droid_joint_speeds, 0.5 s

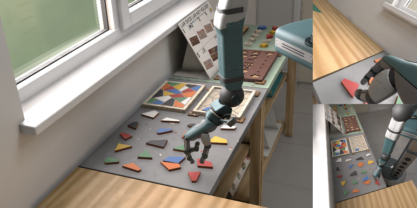R joints -82 72 109 -42 19, 100 491 54, -19 11 -98, 39 92 3, 7, tips 16 31 124, 16 61 125, 7 44 67. Torso joints 816. Base. Camera -1030 974 866, 85 -28 -44, -34 -94 -8

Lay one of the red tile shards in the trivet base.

[-0.04, 0.04, -0.07, 0.03, 0.00, 1.00, -0.001, 0.015, 0.002, 0.002, -0.012, 0.002, 0.000, -0.001, 0.007, 0.001, 0.000, 0.000, 0.000]
